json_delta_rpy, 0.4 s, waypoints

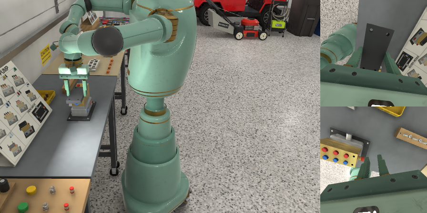R 413 -106 1026, 0 0 -100, 34 -94 0, 22. L 395 201 1047, 0 0 -100, 98 -21 0, 58. Base. Camera 331 1276 1567, -24 -84 -49, -97 25 4

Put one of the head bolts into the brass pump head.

{"right": {"position": {"x": 30.0, "y": -68.8, "z": -9.5}, "rotation": {"roll": -0.1, "pitch": -0.3, "yaw": 25.1}}, "left": {"position": {"x": -3.7, "y": -92.7, "z": -5.6}, "rotation": {"roll": -0.2, "pitch": -0.1, "yaw": 0.0}, "grip": 0.30}, "base": {"forward": 0.0, "left": -0.1, "turn_left": 0.0}}
